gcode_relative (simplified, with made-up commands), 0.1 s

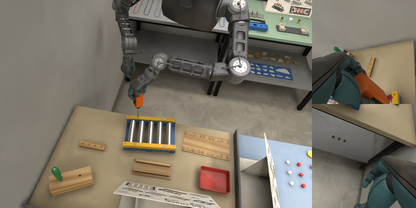R 270 -231 84, -43 0 -90, 90 -1 -43, 23, tips 15 20 124, 15 73 126, 6 43 74, -10 40 66. L 536 -17 255, 4 1 -100, -86 51 -3, 36, tips 16 -19 125, 24 -70 125, 7 -70 126, -10 -43 56. Base. Camera 1239 424 1211, -57 -27 -78, -49 87 6

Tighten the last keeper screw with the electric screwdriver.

T1 G91 G1 X0.0 Y0.0 Z0.0 A0.0 B0.0 C0.0 S23.3
T2 G91 G1 X0.6 Y0.3 Z-2.5 A0.0 B0.0 C0.0 S20.8
